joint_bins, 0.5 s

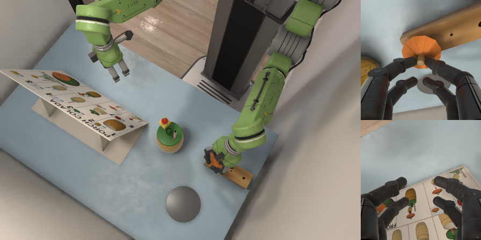R joints 1 -28 80 60 122 145 46, 452 -204 200, 0 1 -100, 26 97 0, 40, tips 18 -28 147, 18 28 147, -18 28 147, -18 -28 147. L joints 11 -29 57 73 40 -104 -85, 476 242 98, 26 -8 -96, 29 96 0, 10, tips 18 12 147, 18 -13 147, -18 -12 146, -18 11 147. Torso joints 833. Base. Camera 670 223 1040, -24 -17 -96, -62 79 2

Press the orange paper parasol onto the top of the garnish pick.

128 128 128 128 128 128 128 82 128 128 128 128 128 128 128 128 128 128 128 128 128 128 128 128 128 128 128 0 128 122 125 128 136 124 128 135 125 128 118 124 128 128 128 128
